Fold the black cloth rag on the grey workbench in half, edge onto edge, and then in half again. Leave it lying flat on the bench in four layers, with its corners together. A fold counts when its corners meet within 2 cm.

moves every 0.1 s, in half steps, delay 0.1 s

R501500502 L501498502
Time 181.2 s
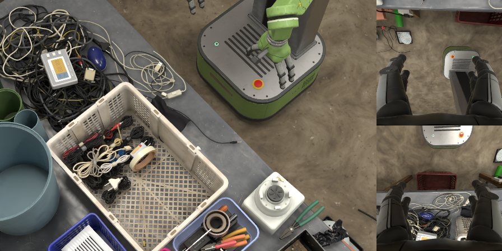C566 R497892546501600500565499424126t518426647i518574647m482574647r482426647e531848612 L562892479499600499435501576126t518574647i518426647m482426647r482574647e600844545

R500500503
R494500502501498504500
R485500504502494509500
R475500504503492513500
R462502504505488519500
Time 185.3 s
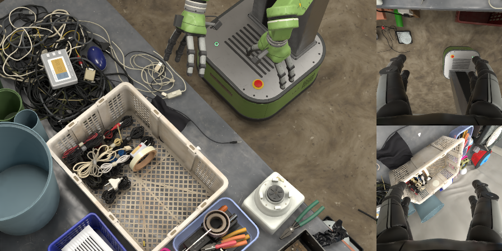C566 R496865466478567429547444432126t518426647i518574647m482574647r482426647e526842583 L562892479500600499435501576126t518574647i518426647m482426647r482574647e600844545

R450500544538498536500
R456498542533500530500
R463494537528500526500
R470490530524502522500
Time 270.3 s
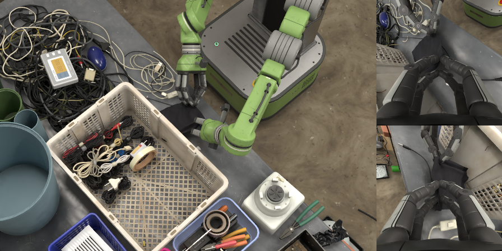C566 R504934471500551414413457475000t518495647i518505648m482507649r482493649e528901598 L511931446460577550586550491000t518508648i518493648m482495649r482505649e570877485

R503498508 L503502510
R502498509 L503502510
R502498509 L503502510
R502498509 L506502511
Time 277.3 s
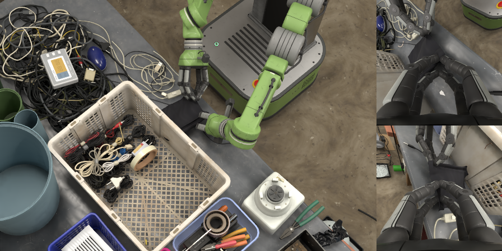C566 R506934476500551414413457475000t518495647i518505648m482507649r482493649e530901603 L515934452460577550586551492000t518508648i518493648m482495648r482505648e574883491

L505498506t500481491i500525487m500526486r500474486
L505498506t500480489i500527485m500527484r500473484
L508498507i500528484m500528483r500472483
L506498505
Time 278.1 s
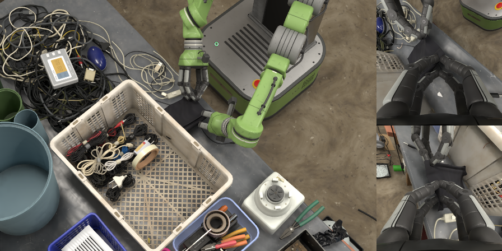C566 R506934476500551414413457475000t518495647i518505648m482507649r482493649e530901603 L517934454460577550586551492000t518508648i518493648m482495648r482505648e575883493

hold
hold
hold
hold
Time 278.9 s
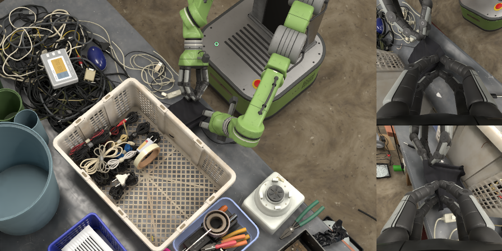C566 R506934476500551414413457475000t518495647i518505648m482507649r482493649e530901603 L517934454460577550586550492000t518508648i518493648m482495648r482505648e575883493

hold
hold
hold
hold
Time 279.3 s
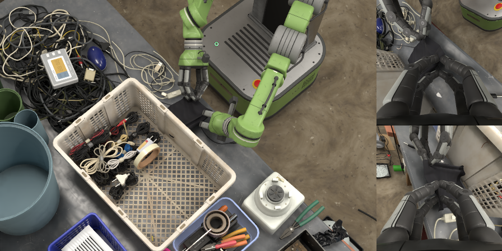C566 R506934476500551414413457475000t518495647i518505648m482507649r482493649e530901603 L517934454460577550586550492000t518508648i518493648m482495648r482505648e575883493

hold
hold
hold
hold
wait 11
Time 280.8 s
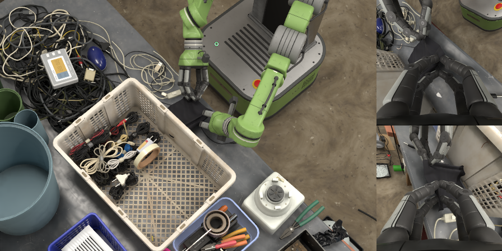C566 R506934476500551414413457475000t518495647i518505648m482507649r482493649e530901603 L517934454460577550586550492000t518508648i518493648m482495648r482505648e575883493

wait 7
R498496501 L498496501
R496492498 L493494498
R494488495 L485488491
R491486495 L479486489
R489484493 L476482486
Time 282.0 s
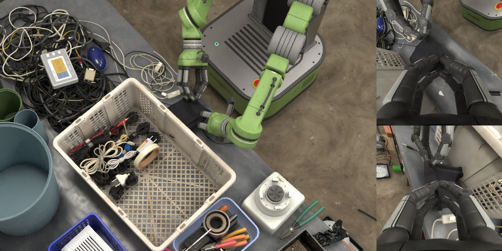C566 R505933475500551414413457475000t518495647i518505648m482507649r482493649e529901602 L515933452460577550586550491000t518508648i518493648m482495648r482505648e574882492

R489484493 L476484486t500484492i500521489m500522488r500478488
R492486496 L481486489t500488494i500515493m500516492r500484492
R495490496 L486490495
R497494500 Lt500488495
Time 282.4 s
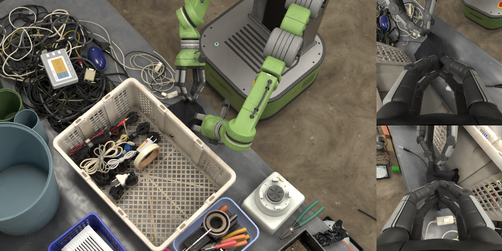C566 R503930473500551414413457475000t518495647i518505648m482507649r482493649e528900600 L511931450460577550586550491000t518508648i518493648m482495649r482505649e571879488

L498496501
hold
hold
hold
hold
hold
L500498503
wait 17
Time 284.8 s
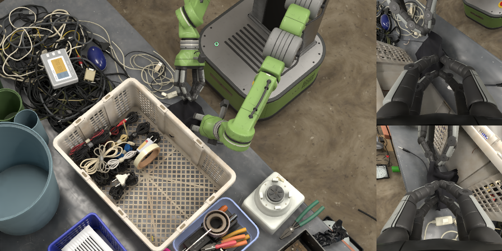C566 R503930473500551414413457475000t518495647i518505648m482507649r482493649e528900599 L510930449460577550586550491000t518508648i518493648m482495649r482505649e570878487

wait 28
R498494501 L500492503498500501500
R498488501 L497486502497500502500
R496476501 L495476504495500506500
R493470501 L494470505492500509500
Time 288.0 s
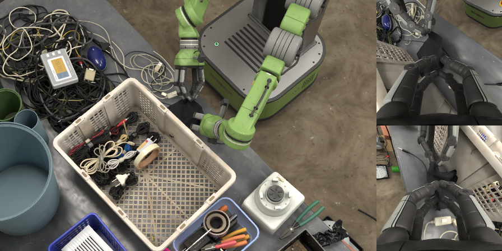C566 R502929473500551414413457475000t518495647i518505648m482507649r482493649e528900599 L510929449459577549585551491000t518508648i518493648m482495649r482505649e571878488

R489464499 L492466503490500510500
R487464500 L492464503490500510500
R487464500 L492462503492500509500
R490468500 L492466503492500509500
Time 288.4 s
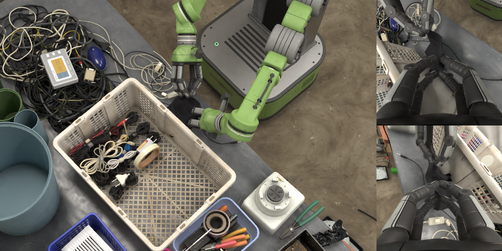C566 R500922472500551414413457475000t518495647i518505648m482507649r482493649e527898598 L508922450453577544581557487000t518508648i518493648m482495649r482505649e572879491

R494474502 L492474503493500508500
R496482501 L495482504496500505500
R498492501 Li500516493
hold
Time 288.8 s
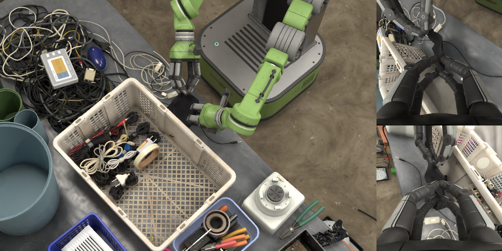C566 R499917472500551414413457475000t518495647i518505648m482507649r482493649e526897597 L507917450450576540579560485000t518508648i518493648m482495649r482505649e573879493

hold
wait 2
R500496503 L501496502
R500494503 L500494503
R498490501 L498490501498500501500
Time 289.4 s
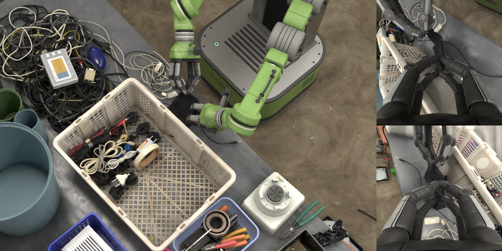C566 R499917472500551414413457475000t518495647i518505648m482507649r482493649e526897597 L507917450450576541579560485000t518508648i518493648m482495649r482505649e573879493

R497488502 L497488502
R496488501 L498486501500500503500
R496488501 L497486502
R497486502 L498488501498500501500
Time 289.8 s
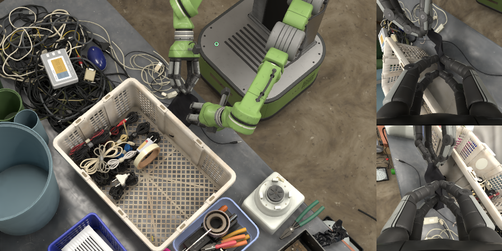C566 R498915472500551414413457475000t518495647i518505648m482507649r482493649e526896596 L506915449449576540578561485000t518508648i518493648m482495649r482505649e573878493

R497486502 L497486502497500502500
R497486502 L498486501
R497486502 L497486502
R498486501 L497486502498502501500
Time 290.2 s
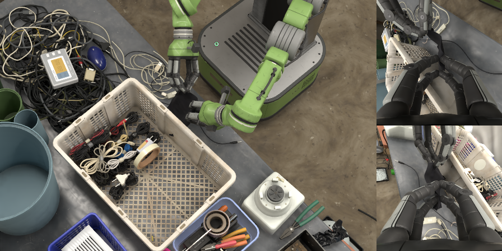C566 R498913472500551414413457475000t518495647i518505648m482507649r482493649e526895596 L506913449448576539577561484000t518508648i518493648m482495649r482505649e573878493

R498488501 L497486502
R498488501 L498486501498500501500
R497486502 L498486501498500501500
R497486502 L498486504498500504500
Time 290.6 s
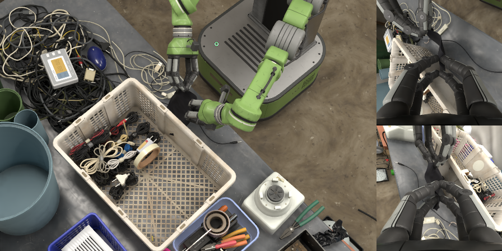C566 R497911472500551414413457475000t518495647i518505648m482507649r482493649e525895595 L505910449448576539577562483000t518508648i518493648m482495649r482505649e573877492

R497486502 L497486502
R498486501 L498488501
R497486500 L497486500498500501500
R497488500 L497488502
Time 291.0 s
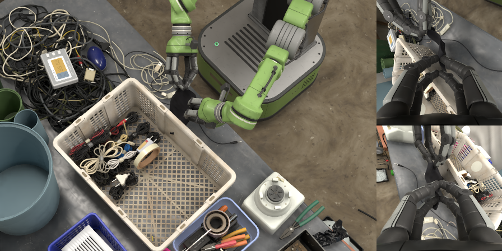C566 R496908472500551414413457475000t518495647i518505648m482507649r482493649e525894595 L504908449446575539576563483000t518508648i518493648m482495649r482505649e573876492

R497488502 L497486502
R497486502 L497486502
R498486501 L497486500
R497488500 L497488500
